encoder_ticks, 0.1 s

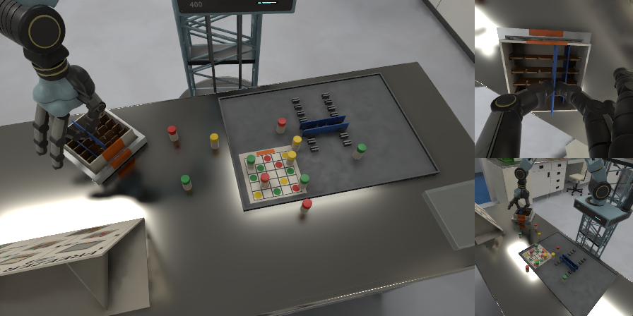R joints 28 28 -5 118 4 29 4, 561 -318 963, 8 -5 -100, 76 -64 9, 0, tips 0 -12 175, 30 100 175, 0 9 178, -30 99 175. Torso joints 530. Camera 1022 30 1583, -51 2 -86, 4 100 0
2368,2362,1990,3387,2099,2384,2089,0,0,-12,175,30,100,175,0,9,178,-30,99,175,530

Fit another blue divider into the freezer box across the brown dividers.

2352,2367,1980,3391,2088,2371,2103,0,0,-7,173,30,99,175,0,-1,174,-30,99,175,530
